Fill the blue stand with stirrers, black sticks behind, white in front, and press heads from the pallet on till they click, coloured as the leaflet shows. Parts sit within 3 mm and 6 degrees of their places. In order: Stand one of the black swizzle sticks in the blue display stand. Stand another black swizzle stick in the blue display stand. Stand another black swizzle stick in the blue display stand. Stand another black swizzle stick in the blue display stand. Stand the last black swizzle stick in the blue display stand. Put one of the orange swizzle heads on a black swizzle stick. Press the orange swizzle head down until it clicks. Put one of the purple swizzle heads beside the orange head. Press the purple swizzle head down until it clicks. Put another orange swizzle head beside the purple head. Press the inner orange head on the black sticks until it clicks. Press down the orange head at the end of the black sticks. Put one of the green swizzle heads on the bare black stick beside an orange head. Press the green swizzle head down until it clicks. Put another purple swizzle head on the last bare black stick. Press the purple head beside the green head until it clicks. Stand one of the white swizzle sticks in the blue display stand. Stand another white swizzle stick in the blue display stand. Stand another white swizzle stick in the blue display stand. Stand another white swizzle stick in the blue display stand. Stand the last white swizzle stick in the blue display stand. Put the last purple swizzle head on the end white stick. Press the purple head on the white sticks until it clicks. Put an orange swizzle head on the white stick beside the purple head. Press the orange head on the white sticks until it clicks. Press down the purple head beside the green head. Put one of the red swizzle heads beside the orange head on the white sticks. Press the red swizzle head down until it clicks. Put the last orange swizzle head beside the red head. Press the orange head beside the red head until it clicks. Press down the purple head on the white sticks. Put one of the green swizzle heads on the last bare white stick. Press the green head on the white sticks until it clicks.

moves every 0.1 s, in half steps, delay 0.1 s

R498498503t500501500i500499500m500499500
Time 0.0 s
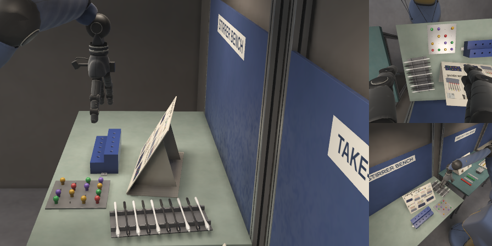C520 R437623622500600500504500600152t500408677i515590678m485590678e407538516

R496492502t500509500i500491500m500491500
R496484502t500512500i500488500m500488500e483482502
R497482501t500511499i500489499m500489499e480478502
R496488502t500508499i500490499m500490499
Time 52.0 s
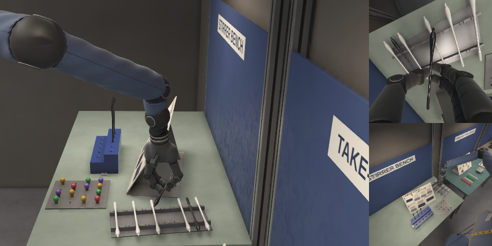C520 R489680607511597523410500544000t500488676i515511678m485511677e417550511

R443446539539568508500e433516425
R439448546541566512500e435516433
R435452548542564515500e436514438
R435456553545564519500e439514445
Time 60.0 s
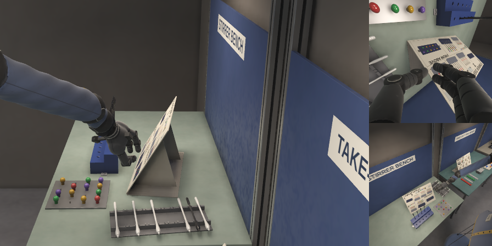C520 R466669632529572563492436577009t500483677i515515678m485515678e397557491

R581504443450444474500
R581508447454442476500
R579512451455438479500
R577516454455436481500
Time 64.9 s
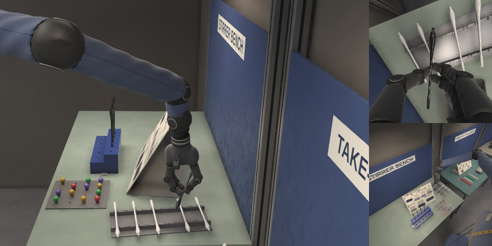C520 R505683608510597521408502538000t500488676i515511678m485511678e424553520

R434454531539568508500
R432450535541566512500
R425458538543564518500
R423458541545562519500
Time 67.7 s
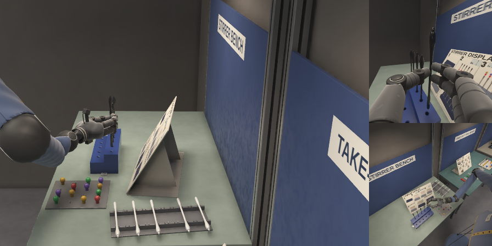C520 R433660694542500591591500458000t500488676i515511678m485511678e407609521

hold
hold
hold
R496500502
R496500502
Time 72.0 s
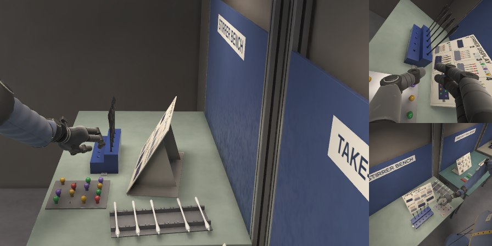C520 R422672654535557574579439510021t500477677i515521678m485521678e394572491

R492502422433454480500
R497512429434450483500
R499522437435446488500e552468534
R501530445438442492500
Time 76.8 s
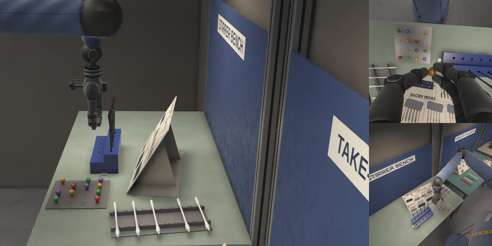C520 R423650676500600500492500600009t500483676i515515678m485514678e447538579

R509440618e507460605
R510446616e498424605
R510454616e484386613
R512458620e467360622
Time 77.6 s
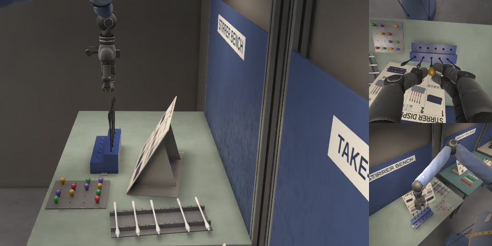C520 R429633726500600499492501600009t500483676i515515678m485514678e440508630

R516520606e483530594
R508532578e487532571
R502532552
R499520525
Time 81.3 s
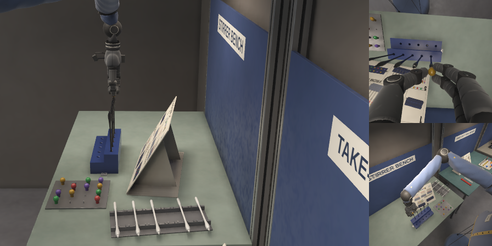C520 R431644745500600500492500600011t500482676i515516678m485515677e438517646

R496496500
R496490500i500501500m500502500
R497486501
R497488501m500501501
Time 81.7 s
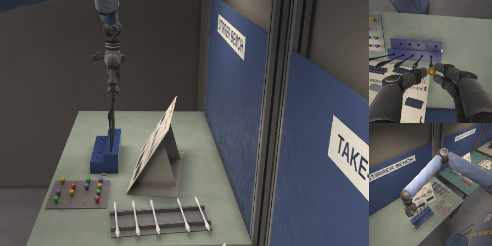C520 R430643745500600500492500600015t500481676i515518678m485517677e438516645

hold
hold
Rt500504500i500496500m500496500
Rt500505500i500495500m500494500
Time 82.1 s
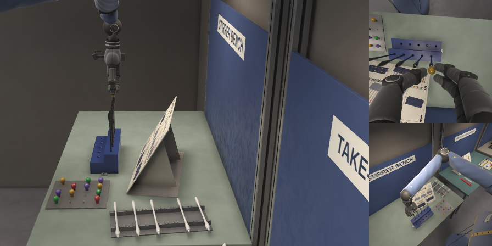C520 R430642745500600500492500600014t500481676i515518678m485518678e438516645

hold
Rt500505500i500495500m500494500
Rt500500501i500495500m500494500
Rt500499500i500500499m500494500
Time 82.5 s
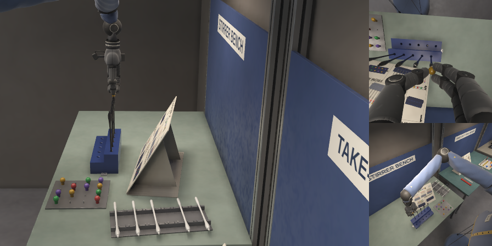C520 R430642745500600500492500600005t500485677i515513679m485511679e438516645

Rt500504498i500498499m500498499
Rt500509496i500496498m500498498
hold
R497502501i500494498m500498498
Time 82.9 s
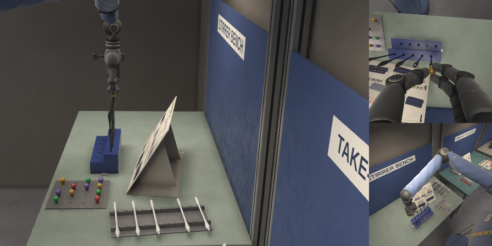C520 R430642745500600500492500600002t500487676i515513678m485509678e438516645

R497506501m500497499
R497510501t500506498i500493498m500497499e500506504
R497514501t500507498m500496499
R496516500t500508497i500492497
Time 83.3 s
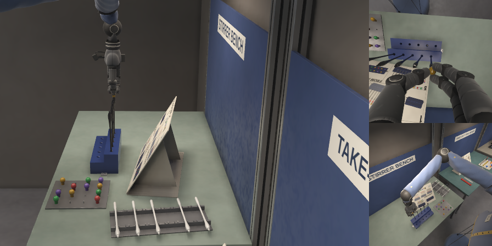C520 R431643745500600500492500600001t500488676i515513678m485509677e438516646

R496516500m500494498
R497514501
Rt500508497
Rm500495498
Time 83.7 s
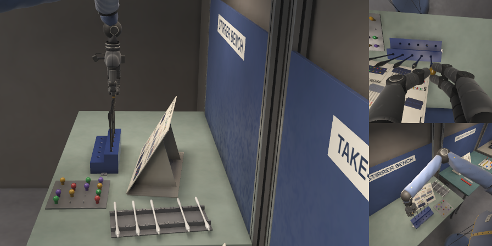C520 R431644746500600500492500600000t500488676i515512678m485508677e438517646

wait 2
R496508500
R498506499
Rt500505498i500495498m500498499
Rt500498500i500501500m500504500
Rt500494501i500504501m500508501
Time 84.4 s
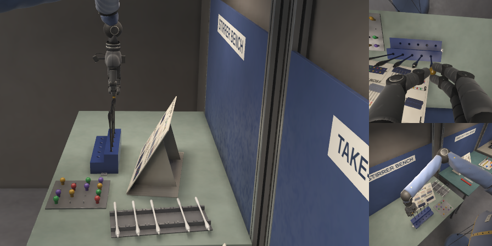C520 R431644746500600500492500600001t500487676i515513678m485509677e438517646

Rt500494501m500508501
Rt500495501i500504501m500508502
R495498501t500497500m500506501
R495492501t500499500i500501500m500501500
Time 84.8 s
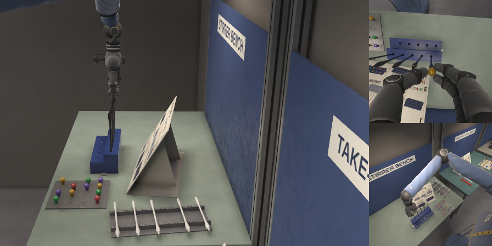C520 R431646745500600500492500600014t500481677i515517679m485518678e438518646

R496484500t500499500i500501500m500501500
R497470498
R496454495500502500500t500497500i500503500m500503500
R492438477500508500500e501464470
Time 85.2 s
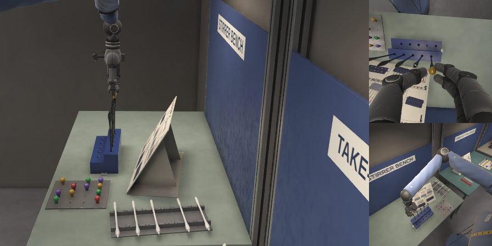C520 R430640745500600500492500600017t500480677i515519679m485519678e438514644

R488430452500514500500m500502500e505458447
R482440418500522500500e513470420
R481456392499528502500e518478395
R484478378499528502500
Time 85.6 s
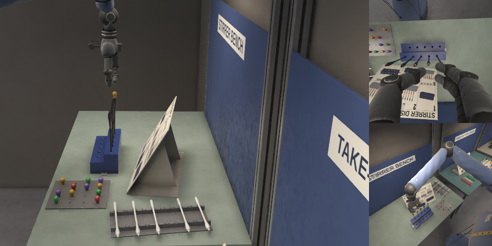C520 R428628729501600501507499600021t500478677i515521679m485521678e440506627

R488498376499526502500
R490518377497526501500
R492532380497526501500e515526393
R496548387497526501500e512532399
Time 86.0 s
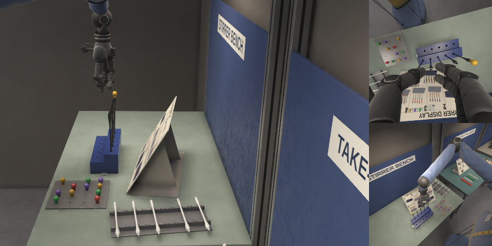C520 R426631703501600501526499597021t500478677i515521679m485521678e443509603

R498558391497524501500e510542402
R500572396499522502500e508554405
R502582404499518502500e507562412
R504592417e506568430
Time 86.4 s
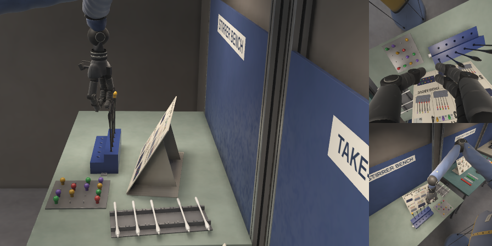C520 R426646681500600501541499591021t500478677i515521679m485521678e445519584

R503600426498504499500e504568440
R503606437e503572454
R502612448e504580461
R501616459e503580470
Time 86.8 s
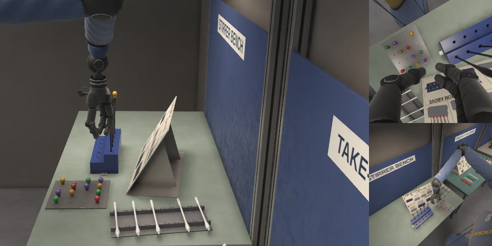C520 R428668667500600500542500591021t500478677i515521679m485521678e446534574

R499618465e502582480
R499610478e502576492
R498598487e502568497
R499574495e501552498
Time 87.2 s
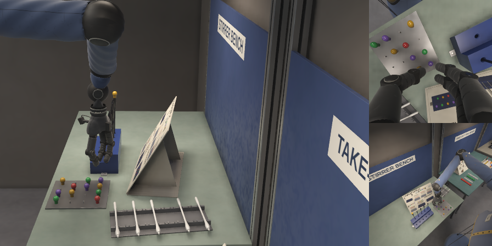C520 R428692662500600499542501591021t500478677i515521679m485521678e447549573

R497554498e500538500
R497526501
R496506502
hold
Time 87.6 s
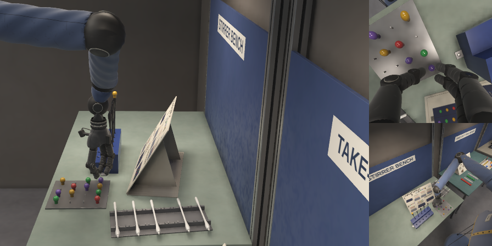C520 R428700661500600500542500591021t500478677i515521679m485521678e447554574

hold
hold
hold
R500512500
R500526500
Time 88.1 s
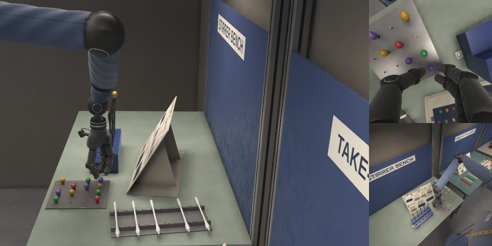C520 R428701661500600500542500591021t500478677i515521679m485521678e447555574

R498530499
R497520501
R497512501
R497506501t500505500i500495500m500495500
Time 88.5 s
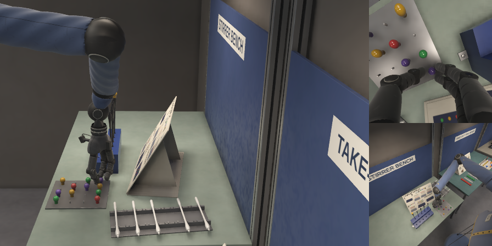C520 R428706661500600500542500591021t500478677i515521679m485521678e447559575

Ri500494500m500494500
Rt500505500i500494500m500494500
Rt500505500i500494500m500494500
Rt500505500i500493500m500494500
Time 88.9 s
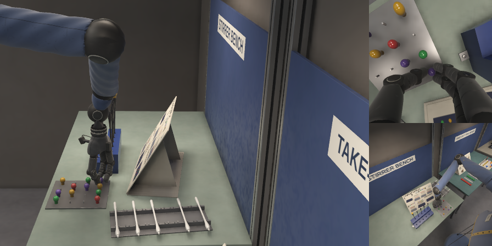C520 R428706661500600500542500591010t500483677i515515679m485515679e446559575

Rt500502499i500497499m500498499
Rt500503498i500497498m500498498
R497496501
R497490501
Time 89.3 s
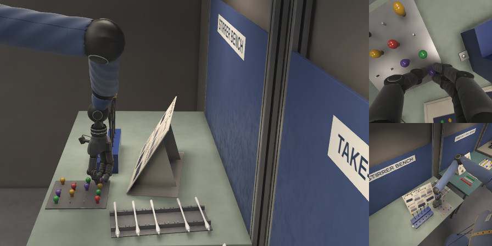C520 R428706661500600500542500591009t500483677i515514679m485514678e446559575

R497472501
R496454502e500470491
R497430505e500452491
R497408510e500442491
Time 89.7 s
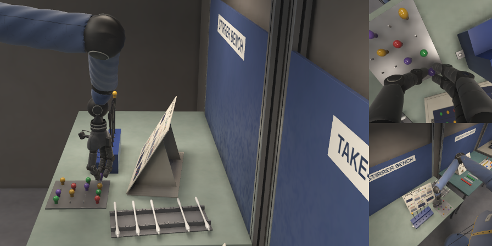C520 R428698661501600500542500591008t500484676i515514678m485514678e447553573

R496390519499496502500e499430495
R496380528499492502500e498424503
R496376539500486500500e497424514
R498378547498480499500e497422526
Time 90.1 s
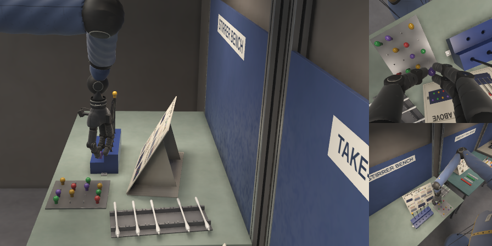C520 R428674666501600501537499593008t500484676i515514678m485514678e446537574

R500384556497478501500e497426533
R502386565499476502500e495424541
R504392574499476502500
R505400584499474502500
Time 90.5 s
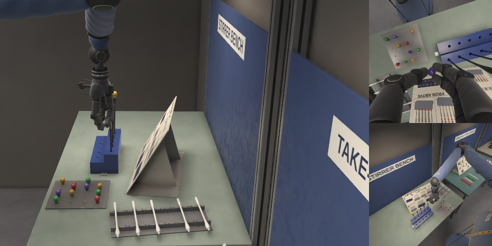C520 R429651679500600501521499598008t500484676i515513678m485514678e445521583

R507410592497474501500
R509422602498474499500e494450584
R510438612500472500500e491458596
R509454621500474500500e492472603
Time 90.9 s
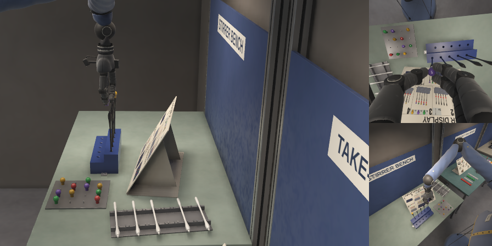C520 R432634700500600500501500600008t500484676i515514678m485514678e444510601

R507476624500482500500e491490608
R506496623501488498500e489504611
R502516609
R500528592
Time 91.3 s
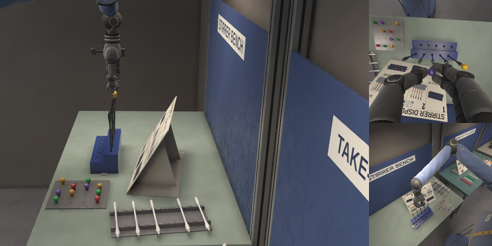C520 R434633725500600499491501600008t500484676i515514678m485514678e441509625

R499534566
R498532543
R498520520
hold
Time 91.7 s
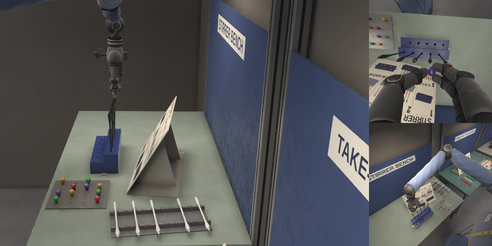C520 R434639735500600499492501600008t500484676i515514678m485514678e440515635

hold
hold
hold
hold
R485504494
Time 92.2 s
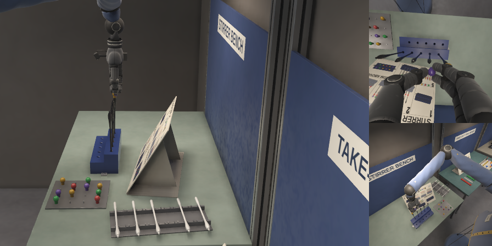C520 R434639735501600500492500600008t500484676i515514678m485514678e441515635

R475508488
R479510488
R489508496e503508499
R496508500e501506503
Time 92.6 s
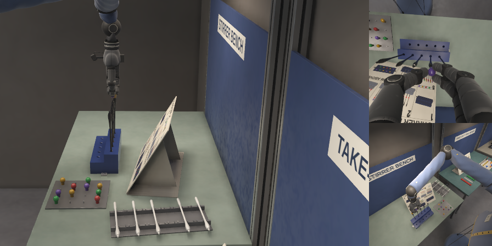C520 R431641733501600500492500600008t500484676i515513678m485514678e441516633

R499508502e501506503
R501508503
R501506503
hold
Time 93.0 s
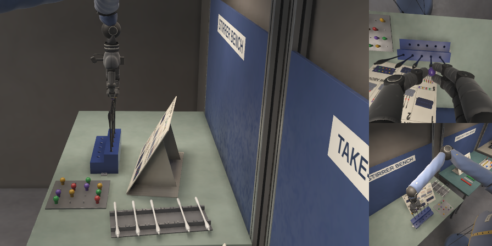C520 R431643733500600500492500600008t500484676i515513678m485514678e441517634

hold
R497498501
R496496502
R495494509
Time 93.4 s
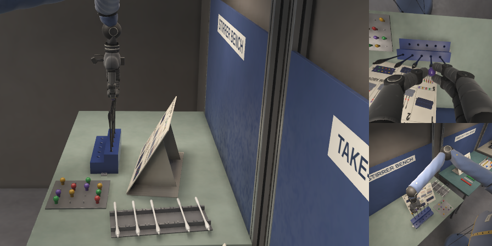C520 R432644733500600500492500600008t500484676i515513678m485514678e441517634

R495494513
R496496511
hold
hold
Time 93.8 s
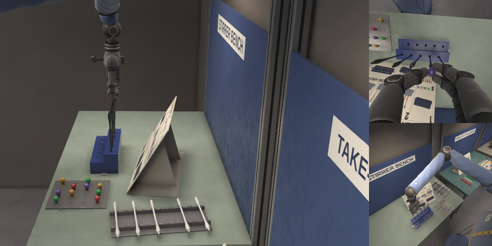C520 R431643735500600500492500600008t500484676i515513678m485514678e441517636

hold
hold
R497500501t500504499i500497499
R497502501t500507497i500494498m500496499
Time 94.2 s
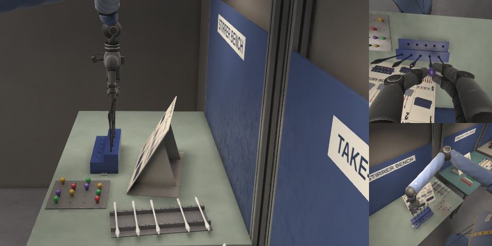C520 R431643735501600500492500600008t500484676i515513678m485514678e441517635

R497502494t500510496i500492497m500494498
R497500489t500507498i500494498m500495499
R497500489t500502500i500499500m500499500
Rt500498500i500501500m500501500
